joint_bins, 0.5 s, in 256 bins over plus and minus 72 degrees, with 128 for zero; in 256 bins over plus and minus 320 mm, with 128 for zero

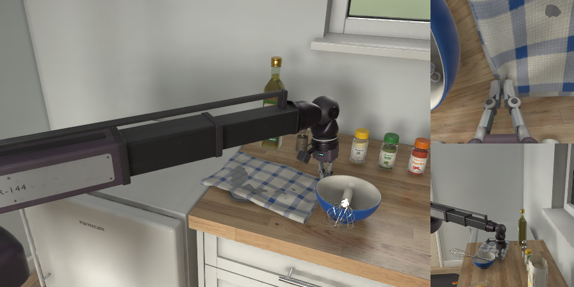R joints 41 187 185 -10 -88 -18, 680 -586 84, -8 -15 -99, 37 91 -17, 3. Torso joints 626. Camera -261 -678 655, 82 36 -45, 40 -92 -1

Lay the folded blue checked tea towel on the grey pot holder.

130 130 130 136 127 125 0 128
